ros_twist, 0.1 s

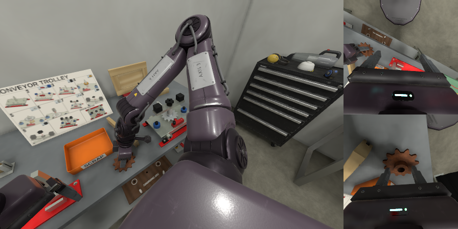R 412 -196 28, 24 24 -94, -71 71 0, 60. L 319 29 223, 0 0 -100, 0 100 0, 110. Camera 93 -75 538, 34 -65 -68, -89 -46 0

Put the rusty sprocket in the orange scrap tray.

right_twist: {linear: {x: -0.005, y: 0.009, z: -0.010}, angular: {x: 0.00, y: 0.00, z: 0.00}}
right_gripper: {position: 0.060}
left_twist: {linear: {x: 0.000, y: 0.000, z: 0.000}, angular: {x: 0.00, y: 0.00, z: 0.00}}
left_gripper: {position: 0.110}
